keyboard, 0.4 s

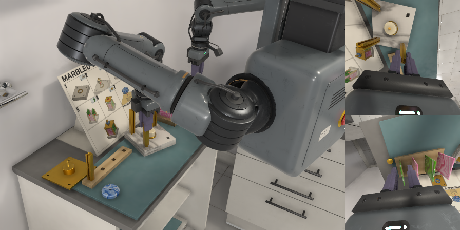R 137 664 1358, 0 100 0, -49 0 -87, 28. L -49 691 1029, 2 99 10, 60 7 -80, 15. Camera 824, 3 53 85, 100 -6 0

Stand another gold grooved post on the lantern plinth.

L> d1 f1 w5 k2 x15
